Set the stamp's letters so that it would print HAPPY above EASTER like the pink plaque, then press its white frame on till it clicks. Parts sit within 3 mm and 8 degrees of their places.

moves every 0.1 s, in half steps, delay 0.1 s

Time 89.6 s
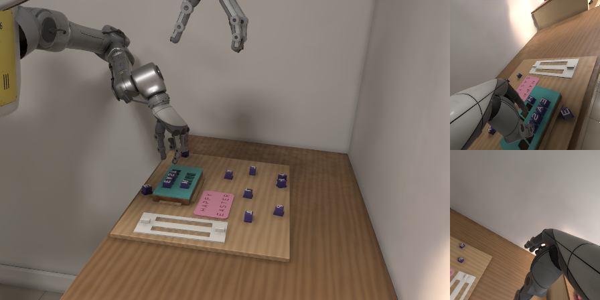C520 R492531481498600498596501473104t509490633i525612635m507613635r489613631e426504414 L469624570499600501421498561014t515471634i517428635m507453580r489456571e406562662

L488494488497534501500
L487494487499534502500
L488494486500534500500
L488494486500534500500
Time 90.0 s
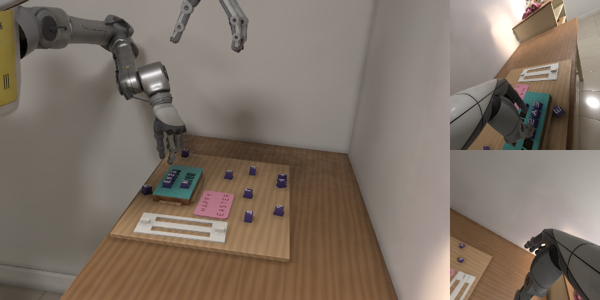C520 R493531481498600498596501473104t509490633i525612635m507613635r489613631e426504414 L467623568499600501439499579014t515471634i517428635m507453580r489456571e409553662

L487496487499534502500
L486498489499534502500
L485498486500534500500
L485498486500532500500
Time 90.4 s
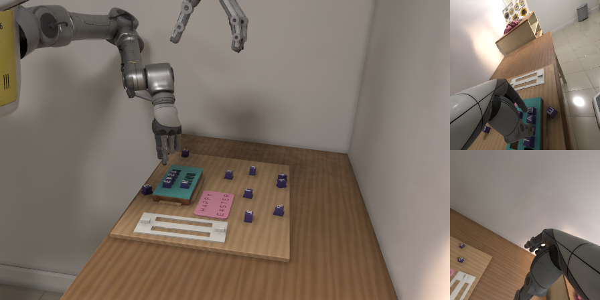C520 R493531481498600498596501473104t509490633i525612635m507613635r489613631e426504414 L465623565500600501461499592014t515471634i517428635m507453580r489456571e414547661

L485500486500534500500
L487500487500534500500
L488500486499534502500
L487502487499534502500
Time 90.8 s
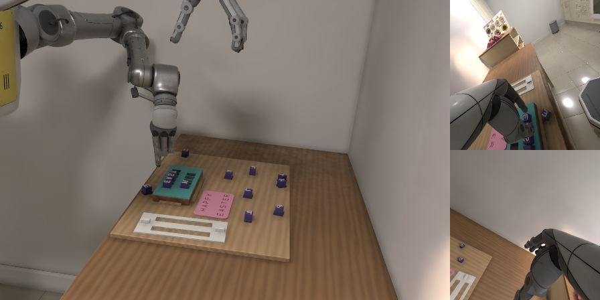C520 R493531481498600498596501473104t509490633i525612635m507613635r489613631e426504414 L463624563500600501486499599014t515471634i517428635m507453580r489456571e418546659

L487502487500534500500
L487502487500534500500
L487502490502534501500
L490504489502534501500
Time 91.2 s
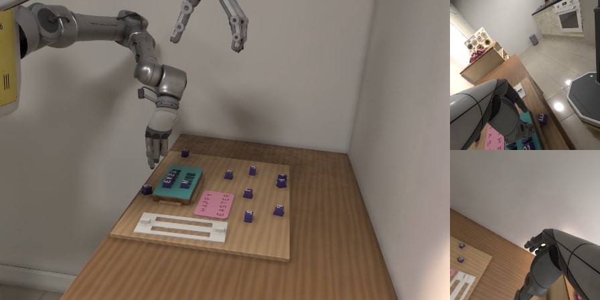C520 R493531481498600498596501473104t509490633i525612635m507613635r489613631e426504414 L460625560500600501512499599014t515471634i517428635m507453580r489456571e423548656

L490504489500534500500
L490506489500534500500
L492506490500534500500
L492506490500532500500
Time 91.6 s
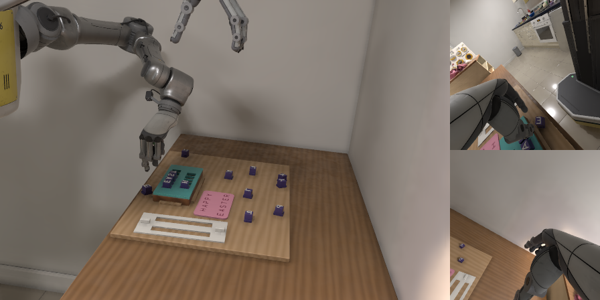C520 R493531481498600498596501473104t509490633i525612635m507613635r489613631e426504414 L459626558501600500537499593014t515471634i517428635m507453580r489456571e428552653

L491506492502532501500
L494508494502534501500
L494510494500534500500
L493512496500534500500e527518474
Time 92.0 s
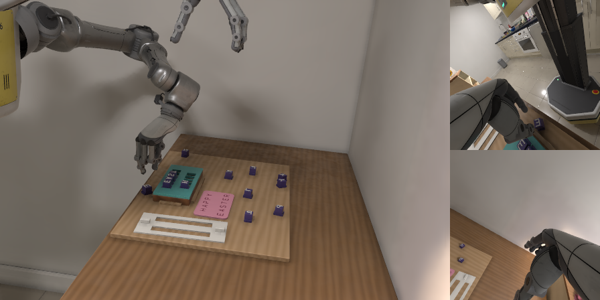C520 R493531481498600498596501473104t509490633i525612635m507613635r489613631e426504414 L458628557501600500559500580014t515471634i517428635m507453580r489456571e433557649

L493516496502530501500
L495522497502522501500
L497524498501512498500
L498526499501504498500
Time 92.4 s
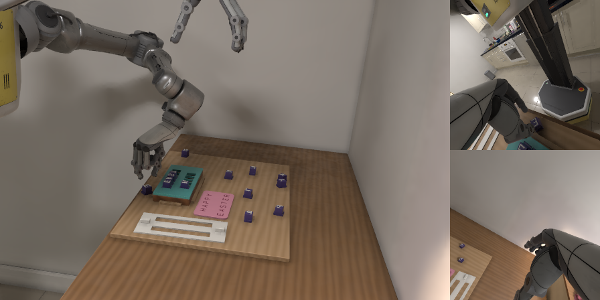C520 R493531481498600498596501473104t509490633i525612635m507613635r489613631e426504414 L457633556500600500574500567014t515471634i517428635m507453580r489456571e438561644

L496518500
L496506500
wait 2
L497500498
L497504498
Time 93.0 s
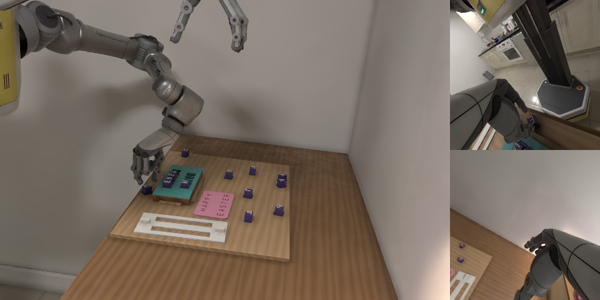C520 R492531481498600498596501473104t509490633i525612635m507613635r489613631e426504414 L457636556501600500575499567014t515471634i517428635m507453580r489456571e438563643

L498508499
L498510499
L498510499
L498510499
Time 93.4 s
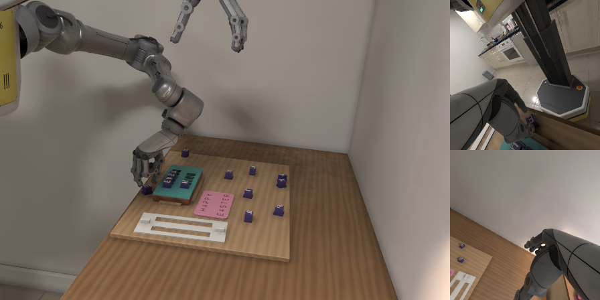C520 R493531481498600498596501473104t509490633i525612635m507613635r489613631e426504414 L457638556501600500575499567014t515471634i517428635m507453580r489456571e438565643

L498510499500498500500
L497508498
L497508498
L497508498
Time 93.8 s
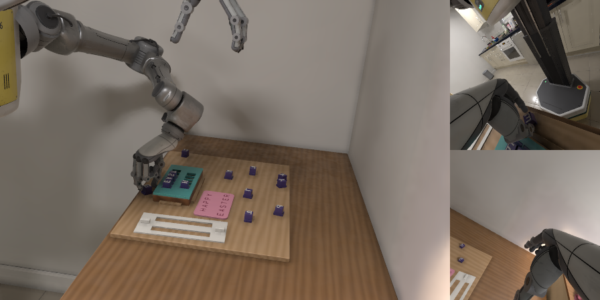C520 R493531481498600498596501473104t509490633i525612635m507613635r489613631e426504414 L457640556500600500574499567014t515471634i517428635m507453580r489456571e437566643

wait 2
L498498499
hold
Lt500499500
Lt501495500i500504500
hold
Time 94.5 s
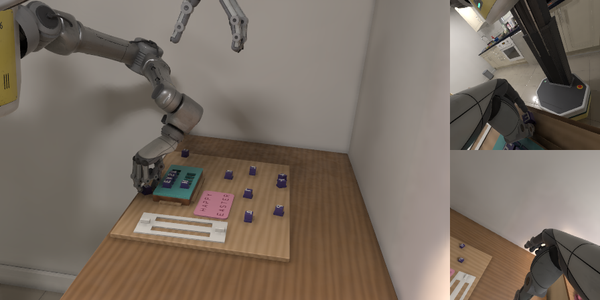C520 R493531481498600498596501473104t509490633i525612635m507613635r489613631e426504414 L457642556500600500574499567013t515470634i517428635m507453580r489456571e437567643

Li500504500
Lt501496500i500504500
Li500504500
Lt500499500i500501500
Lt500495498i500505498m500500498r500500499
Lt500491497i501510497m500500496r500500497
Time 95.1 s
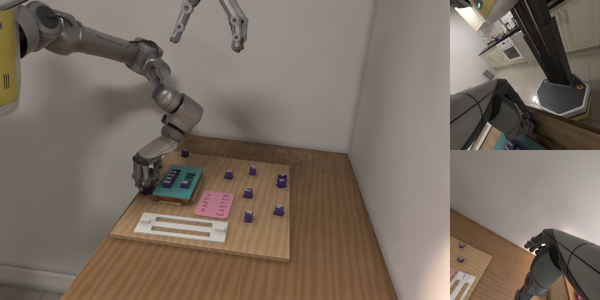C520 R493531481498600498596501473104t509490633i525612635m507613635r489613631e426504414 L457642556500600500574499567007t516466635i517432636m507453580r489456571e437567643

Lt501489497i502510497
Lt501489497i502510497m500500497r500500497
L497496498t501489497m500500497r500500497
L498486499t501489497i501510497m500500497r500500497
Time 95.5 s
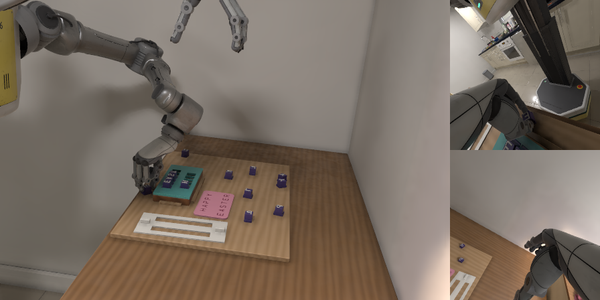C520 R493531481498600498596501473104t509490633i525612635m507613635r489613631e426504414 L457642556500600500574499567005t516465634i517433635m507453576r489456568e437567643

L498474499t501489497m500500497r500499497
L500456500t501489497m500500497r500499497
L502446501500498500500t500489497m500500497r500499497
L502452504500486500500t500489497m500500497r500499497
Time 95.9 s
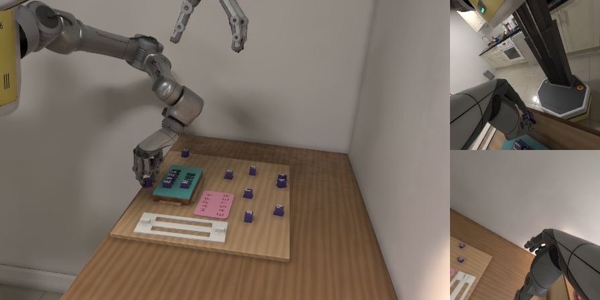C520 R493531481498600498596501473104t509490633i525612635m507613635r489613631e426504414 L458635556501600500574499567006t516465634i517433635m507452572r489455564e437564643

L501466505500474500500t500489497m500500497
L504474509500468500500t500489497m500499497r500499498
L506478510500466500500t500489497r500499499
L507482511500466500500t500489497
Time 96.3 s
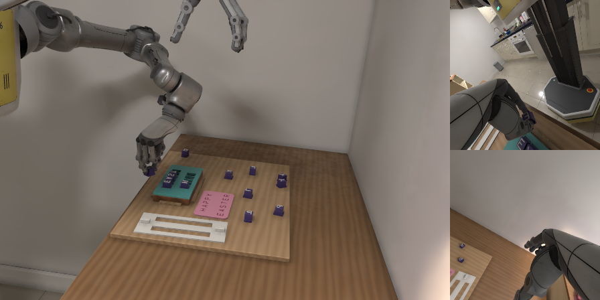C520 R492531481498600498596501473104t509490633i525612635m507613635r489613631e426504414 L459628558501600501559499580006t516465634i517433635m507452568r489454561e434557648

L507482511500466500500t500489497
L508484514500466500500t500489497
L508486514500466500500t500489497
L508488514498466499500t500489497e478466517
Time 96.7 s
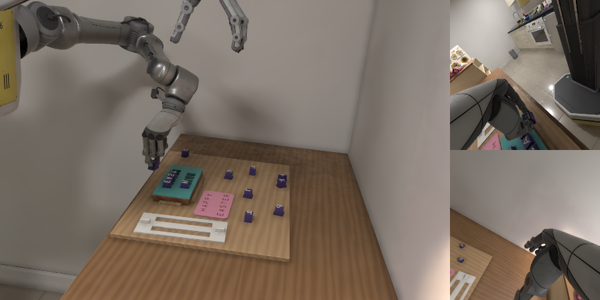C520 R493531481498600498596502473104t509490633i525612635m507613635r489613631e426504414 L461625561500600501537499593006t516465634i517433635m507451568r489454560e429551653

L510488515498466499500t500489497
L511488516500466500500t500489497
L510488518500466500500t500489497
L509492517500466500500t500489497
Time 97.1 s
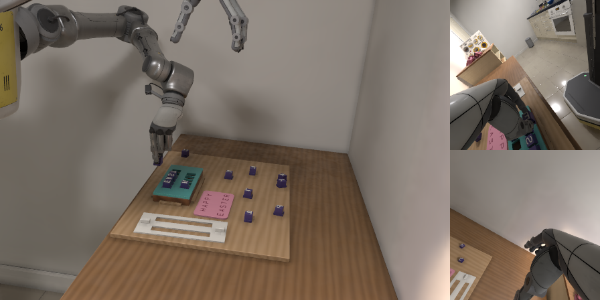C520 R493531481498600498596502473104t509490633i525612635m507613635r489613631e426504415 L463622565500600501512499599006t516465634i517433635m507451568r489454560e423544656

L510494518501466498500t500489497
L512494519501466498500t500489497
L511494516501466498500t500489497
L510496515500466500500t500490497
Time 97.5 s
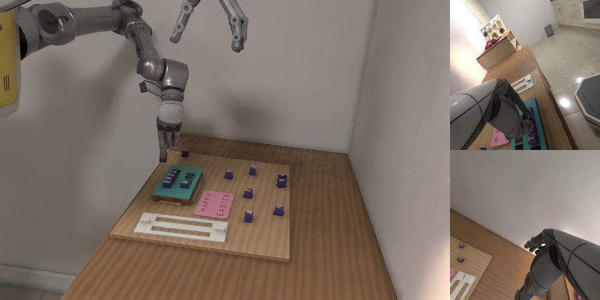C520 R493531481498600498596501473104t509490633i525612635m507613635r489613631e426504415 L466621569499600501485498599006t516465634i517433635m507451568r489454560e418538659

L510498515498466499500t500490497
L510498515499466497500t500489497
L510496515501466498500t500489497
L508498514501466498500t500489497
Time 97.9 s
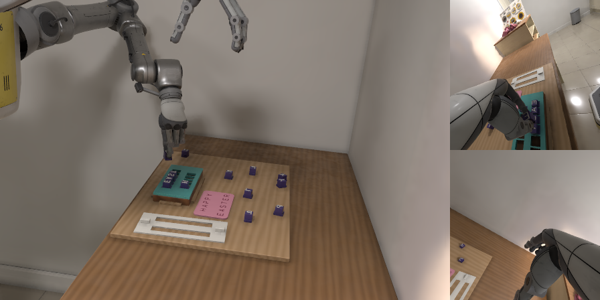C520 R493531481498600498596502473104t509490633i525612635m507613635r489613631e426504415 L469621573499600501461499592006t516465634i517433635m507451568r489454560e414535661

L506500513500466500500t500490497
L507500511500466500500t500490497
L507502511501466498500t500489497
L506502510501464498500t500489497
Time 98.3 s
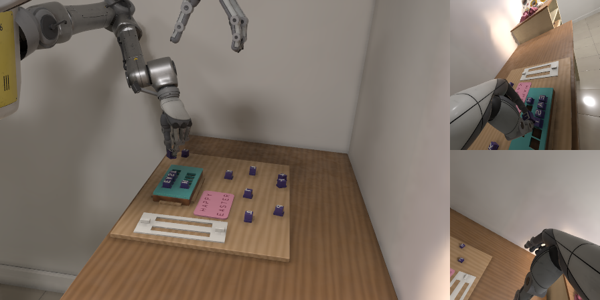C520 R493531481498600498596502473104t509490633i525612635m507613635r489613631e426504415 L471621576499600501438498579006t516465634i517433635m507451568r489454560e410536662

L505502508500464500500t500489497
L503504507500466500500t500490497
L501504505501466498500t500490497
L502504504501466498500t500489497
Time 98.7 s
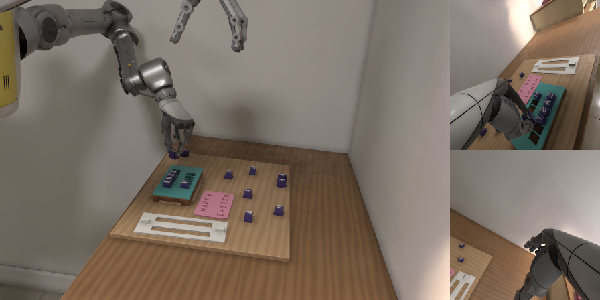C520 R493531481498600498596502473104t509490633i525612635m507613635r489613631e426504415 L472622578498600501420498560006t516465634i517433635m507451568r489454560e408542663

L502506504501466498500t500489497
L499506502501466498500t500489497
L497506501500466500500t500490497
L497506501500466500500t500490497
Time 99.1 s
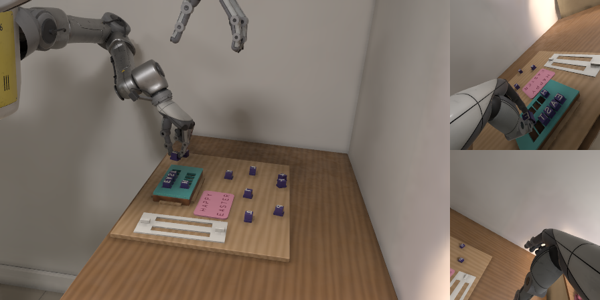C520 R493531481498600498596501473104t509490633i525612635m507613635r489613631e426504415 L473624579499600500407499537006t516465634i517433635m507451568r489454560e406552664

L499508502503468499500t500490497
L497512501503472499500t500489497
L498514499502478501500t500489497
L497520498500488500500t500490497
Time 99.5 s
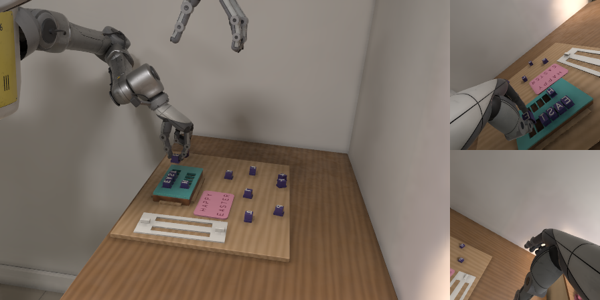C520 R493531481498600498596501473104t509490633i525612635m507613635r489613631e426504415 L473626579499600500401499515006t516465634i517433635m507451568r489454560e407563662

L497522498t500490497
L497514498t500490497
Lt500489497
Lt500489497
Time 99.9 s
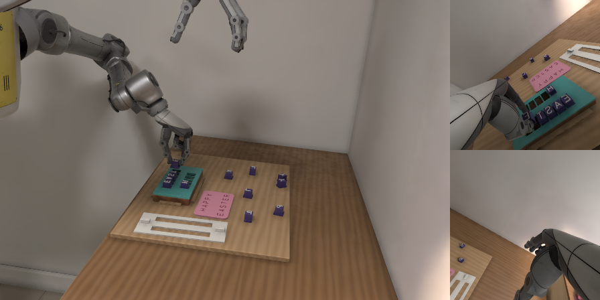C520 R493531481498600498596501473104t509490633i525612635m507613635r489613631e426504415 L473630579499600500401499511006t516465634i517433635m507451568r489454560e406569661

Lt500490497
Lt500490497
L497504501t500490497
L496512502t500489497
L496514500500502500500t500489497
L496512500t500490497
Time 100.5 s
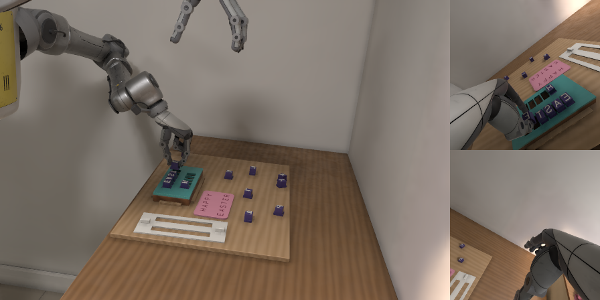C520 R493531481498600498596501473104t509490633i525612635m507613635r489613631e426504415 L473631579499600500401499512006t516465634i517433635m507451568r489454560e406570660

L497514501t500490497
L498514499t500490497
Lt500489497
L497500498t500489497
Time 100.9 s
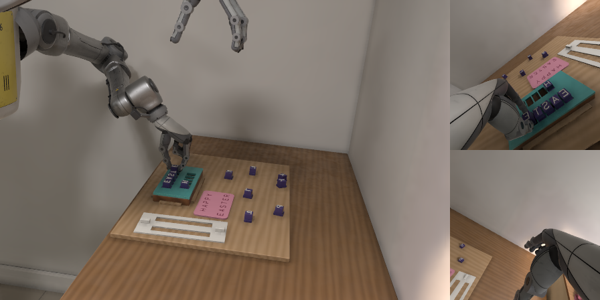C520 R493531481498600498596501473104t509490633i525612635m507613635r489613631e426504415 L473635579499600500401499512006t516465634i517433635m507451568r489454560e405572660

Lt500490497
Lt500490497
Lt500490497
L498498499t500489497
Lt500489497
L498500499t500490497
Lt499490497
L497502498t499490497
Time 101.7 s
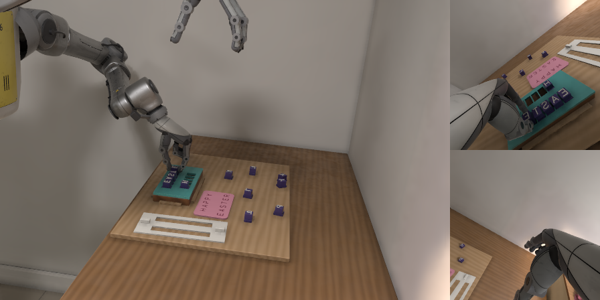C520 R493531481498600498596501473104t509490633i525612635m507613635r489613631e426504415 L473635579499600500401499512006t516465634i517433635m507451568r489454560e405573660

Lt499490497
L498502499t499489497
L498502499t499489497
Lt499489497
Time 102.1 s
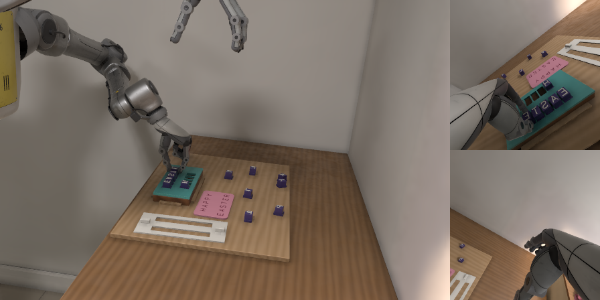C520 R493531481498600498596501473104t509490633i525612635m507613635r489613631e426504415 L473636579499600500401499512006t516465634i517433635m507451568r489454560e404573660

L498500499t499489497
L498502499t499489497
Lt499489497
Lt499489497
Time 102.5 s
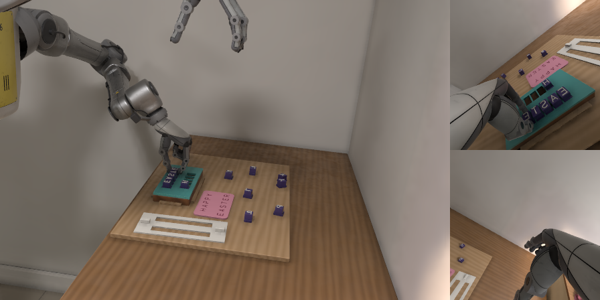C520 R492531481498600498596501473104t509490633i525612635m507613635r489613631e426504415 L473637579499600500401499512006t516465634i517433635m507451568r489454560e404574660

Lt499489497
Lt499489497
Lt499489497
Lt499492498i501508498
Lt500497499i501503499
Lt500501500i500499500
hold
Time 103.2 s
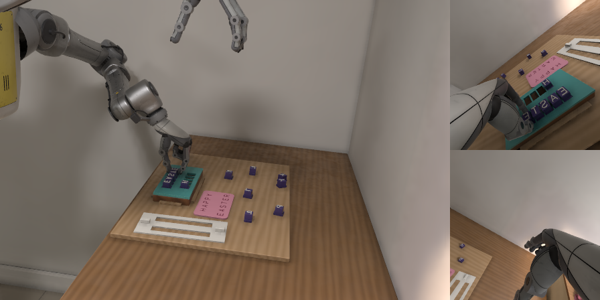C520 R493531481498600498596501473104t509490633i525612635m507613635r489613631e426504415 L473637579499600500401499512007t516465634i517433635m507451568r489454560e404574660

Li500499500
Lt500501500i500499500
Lt500503500i500497500
Lt499504500i499495500
hold
Lt500503500i500496500
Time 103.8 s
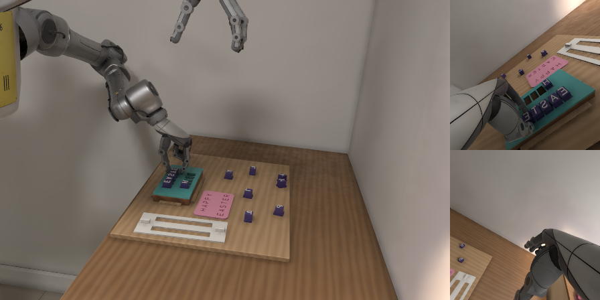C520 R493531481498600498596501473104t509490633i525612635m507613635r489613631e426504415 L473637579499600500401499512012t515469634i517430635m507451568r489454560e404574660

Li500498500
L498500499t500500499
Lt500499500i500501500
Lt500500501m500501512r500503511
Lt500496500i500502500r500503510
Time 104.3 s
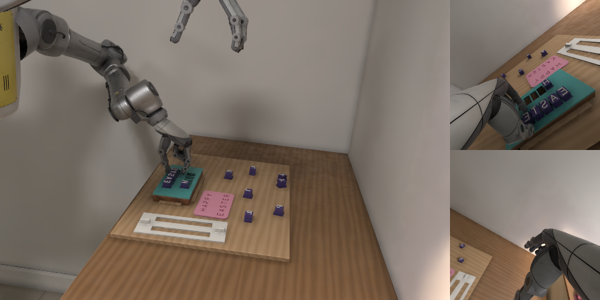C520 R492531481498600498596501473104t509490633i525612635m507613635r489613631e426504415 L473637579499600500401499513015t515471634i516427635m507452568r489454561e404574660

Lt501492498i501507499m500501507r500501506
Lt500501500i500500501m499500502r500500503
L498498499m499500502
L498488499t499506501i499496501
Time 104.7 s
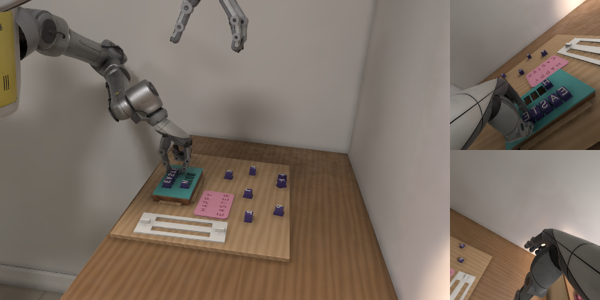C520 R493531481498600498596501473104t509490633i525612635m507613635r489613631e426504415 L473637579499600500401499512010t516468634i517431635m507453578r489456570e404574660

L497476501t500502500i499496500
L500462504500498500500i499499500
L499454509500494500500
L500462516503484499500i500501500
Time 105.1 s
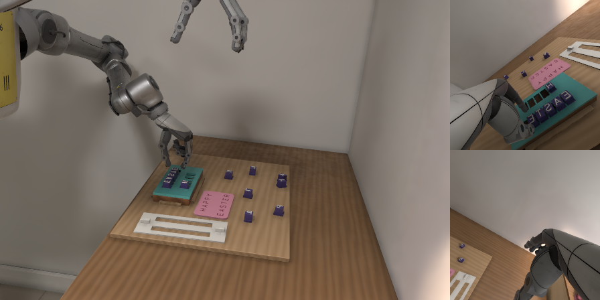C520 R493531481498600498596501473104t509490633i525612635m507613635r489613631e426504415 L473631580499600500401499511015t515471634i516427636m506453581r489457571e405570661

L499474521503474499500
L500482528500468500500
L499484532500468500500
L500486539502468501500
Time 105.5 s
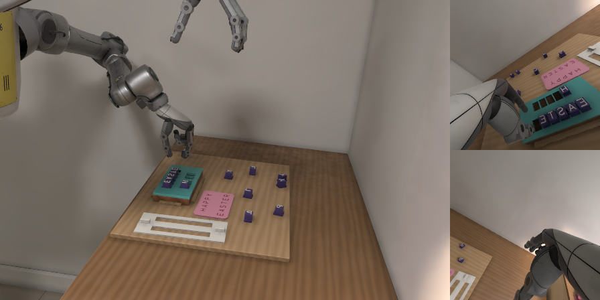C520 R493531481498600498596501473104t509490633i525612635m507613635r489613631e426504415 L473626585499600500400499491015t515471634i517427636m506453581r489457571e405568661

L501488545502468501500
L503492550501468498500e491484507
L500494556501468498500
L500494558502468501500
